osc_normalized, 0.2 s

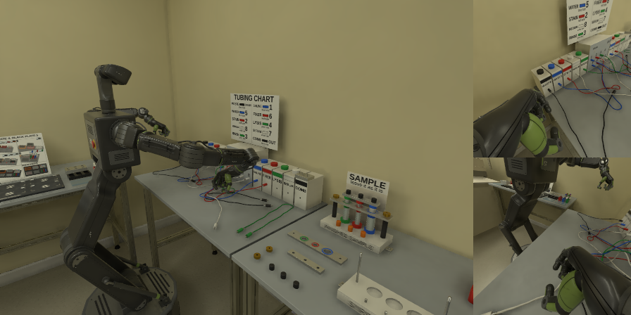R 351 -417 949, -44 -7 -90, -15 99 0, 17, tips 17 24 107, 17 70 108, 7 44 74, -10 40 66, -21 39 59. L 424 375 1069, -11 -43 -90, -97 26 0, 17, tips 17 -24 106, 17 -69 108, 6 -44 74, -10 -40 66, -22 -39 59. Base. Camera -274 -1339 1445, 60 75 -28, 78 -62 -1

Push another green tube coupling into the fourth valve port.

[-0.001, 0.006, 0.002, 0.000, 0.000, 0.000, 0.64, 0.000, 0.000, 0.000, 0.000, 0.000, 0.000, 0.000, 0.000, 0.000, 0.000, 0.000, 0.000, 0.000, 0.000, 0.000, 0.000, 0.005, -0.002, 0.000, 0.000, 0.000, 0.65, 0.000, 0.000, 0.000, 0.000, 0.000, 0.000, 0.000, 0.000, 0.000, 0.000, 0.000, 0.000, 0.000, 0.000, 0.000, -0.001, -0.010, 0.000]
